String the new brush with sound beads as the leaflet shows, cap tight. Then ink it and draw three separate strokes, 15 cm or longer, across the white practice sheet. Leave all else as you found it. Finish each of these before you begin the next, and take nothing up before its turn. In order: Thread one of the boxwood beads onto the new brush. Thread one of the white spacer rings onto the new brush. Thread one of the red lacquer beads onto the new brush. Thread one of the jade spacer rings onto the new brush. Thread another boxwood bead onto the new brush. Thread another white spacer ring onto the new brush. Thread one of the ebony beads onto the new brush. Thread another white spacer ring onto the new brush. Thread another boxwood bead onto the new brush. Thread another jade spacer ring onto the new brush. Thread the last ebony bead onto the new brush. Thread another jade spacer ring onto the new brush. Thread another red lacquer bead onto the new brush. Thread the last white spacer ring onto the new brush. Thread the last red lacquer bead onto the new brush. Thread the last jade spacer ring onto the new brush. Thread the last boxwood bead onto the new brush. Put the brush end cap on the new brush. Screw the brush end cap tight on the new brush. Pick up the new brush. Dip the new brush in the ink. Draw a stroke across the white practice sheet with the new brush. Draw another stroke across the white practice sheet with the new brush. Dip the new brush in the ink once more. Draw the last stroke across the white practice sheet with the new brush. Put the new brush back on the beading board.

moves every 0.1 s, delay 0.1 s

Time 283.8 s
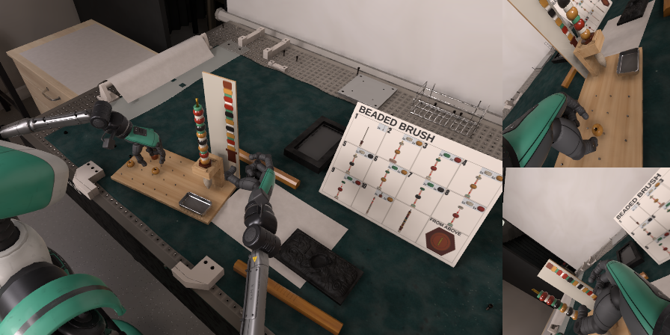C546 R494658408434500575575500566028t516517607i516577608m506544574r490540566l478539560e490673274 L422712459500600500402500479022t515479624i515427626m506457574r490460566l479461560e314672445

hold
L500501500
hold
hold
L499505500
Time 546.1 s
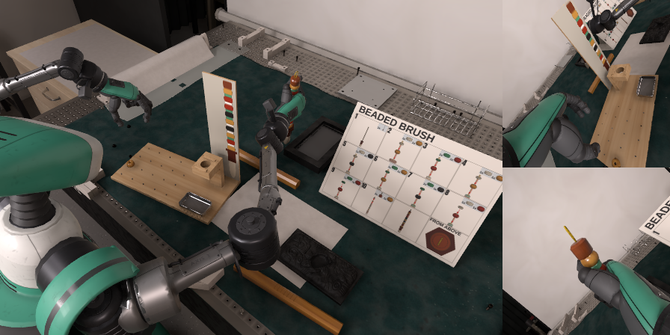C546 R525657486475497597596486524000t552584579i521546575m506539565r490536560l472589609e502656351 L415669460500600500407500464056t515489624i524418625m506418625r490460566l479461559e314652452

hold
hold
hold
hold
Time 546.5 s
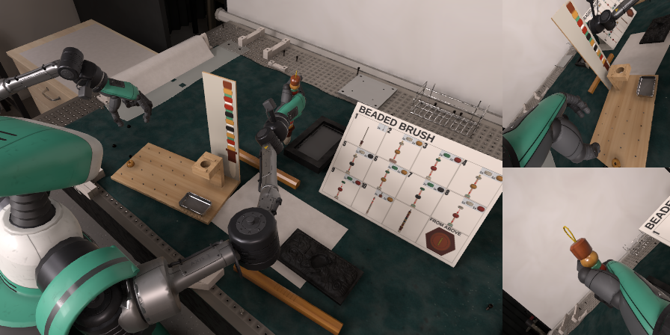C546 R525657486475497597596486524000t552584580i521546576m506540565r490537561l472589609e502656351 L415669460500600500407500464056t515489624i524418625m506418625r490460566l479461559e314652452

Rt498502498r500502496
hold
hold
Rr500503498
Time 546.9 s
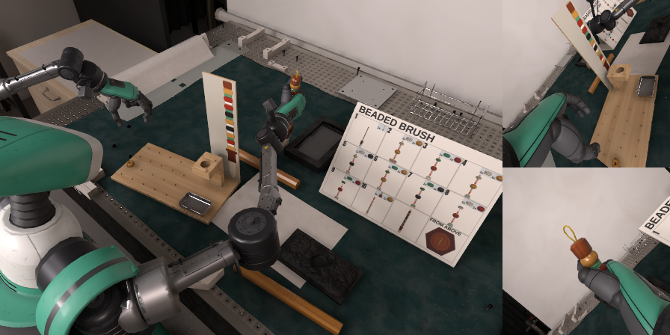C546 R525657486475497597596486524000t552584579i521546575m506539565r490536560l472589609e502656351 L415669460500600500407500464056t515489624i524418625m506418625r490460566l479461559e314652452

hold
hold
hold
hold
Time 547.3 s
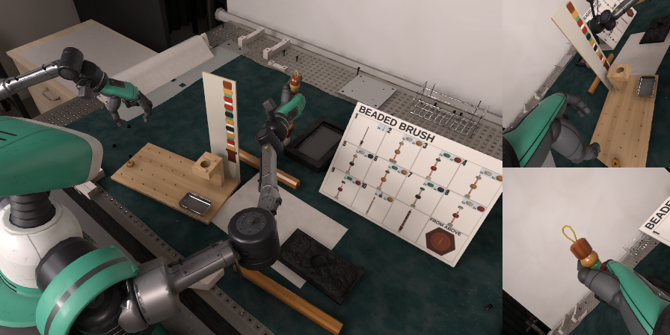C546 R525657486475497597596486524000t552584580i521546575m505539565r490536560l472589609e502656351 L415669460500600500407500464056t515489624i524418625m506418625r490460566l479461559e314652452

hold
hold
hold
hold
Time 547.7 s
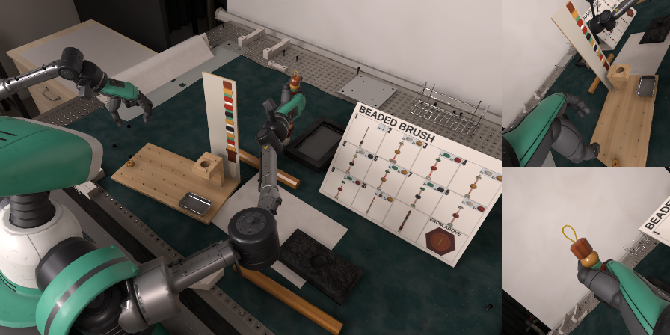C546 R525657486475497597596486524000t552584580i521546576m505540565r490536560l472589609e502656351 L415669460500600500407500464056t515489624i524418625m506418625r490460566l479461559e314652452

Rr499503497
hold
hold
Rr500502496
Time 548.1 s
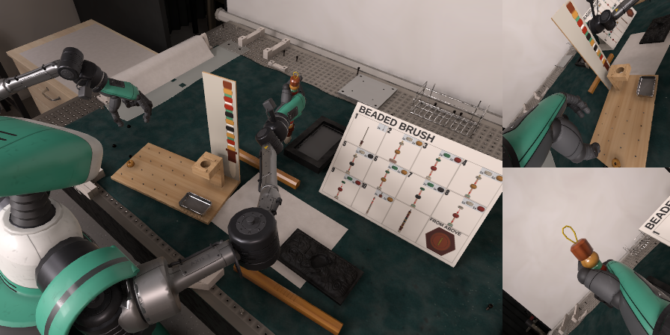C546 R525657486475497597596486524000t552584580i521546576m505540566r490537561l472589609e502656351 L415669460500600500407500464056t515489624i524418625m506418625r490460566l479461559e314652452

hold
hold
hold
Rr500503498
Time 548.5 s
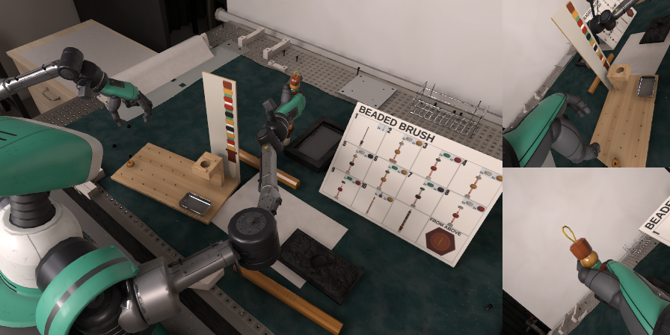C546 R525657486475497597596486524000t552584580i521546575m506540566r490536560l472589609e502656351 L415669460500600500407500464056t515489624i524418625m506418625r490460566l479461559e314652452

hold
hold
hold
hold
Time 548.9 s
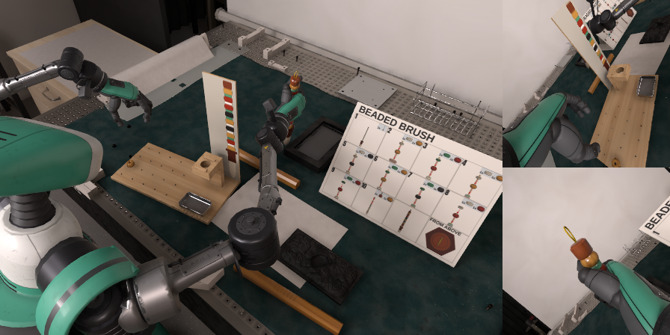C546 R525657486475497597596486524000t552584580i521546575m506540565r490536560l472589609e502656351 L415669460500600500407500464056t515489624i524418625m506418625r490460566l479461559e314652452

hold
Rt498502498
hold
hold
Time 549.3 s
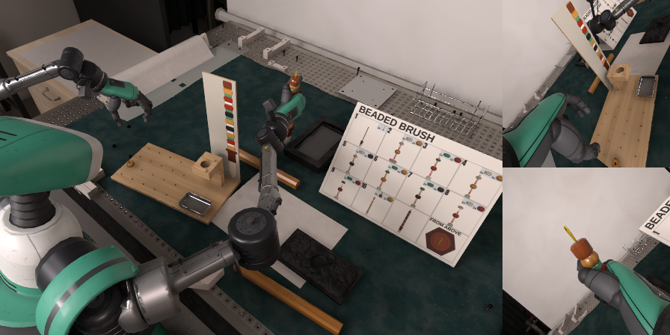C546 R525657486475497597596486524000t552584579i521546575m506540565r490537560l472589609e502656351 L415669460500600500407500464056t515489624i524418625m506418625r490460566l479461559e314652452

hold
hold
Rt498502499
hold
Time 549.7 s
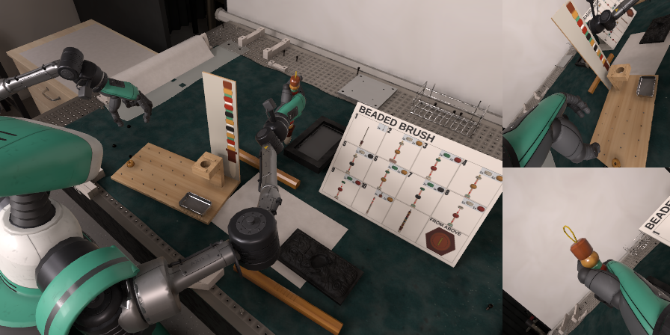C546 R525657486475497597596486524000t552584579i521546575m505540566r490537560l472589609e502656351 L415669460500600500407500464056t515489624i524418625m506418625r490460566l479461559e314652452

hold
hold
Rt498502497r500502496
Rt498502498
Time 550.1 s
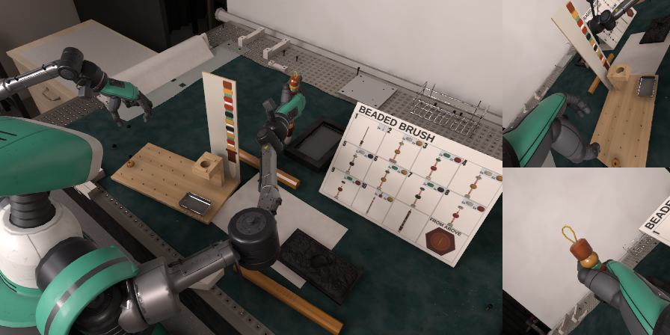C546 R525657486475497597596486524000t552584580i521546575m505539565r490536560l472589609e502656351 L415669460500600500407500464056t515489624i524418625m506418625r490460566l479461559e314652452

Rt498502498
Rr500503497
hold
hold
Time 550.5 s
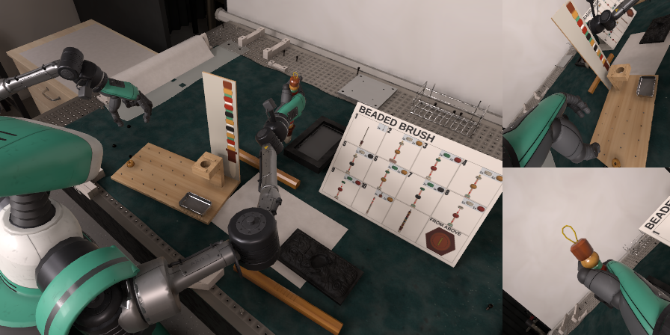C546 R525657486475497597596486524000t552584580i521546575m506539565r490536560l472589609e502656351 L415669460500600500407500464056t515489624i524418625m506418625r490460566l479461559e314652452

hold
hold
hold
hold
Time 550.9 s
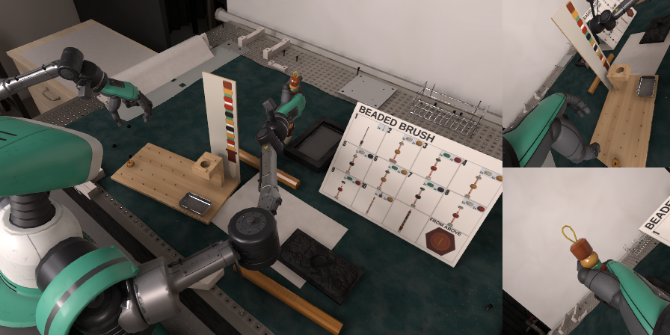C546 R525657486475497597596486524000t552584580i521546575m506540566r490536560l472589609e502656351 L415669460500600500407500464056t515489624i524418625m506418625r490460566l479461559e314652452

hold
hold
hold
hold
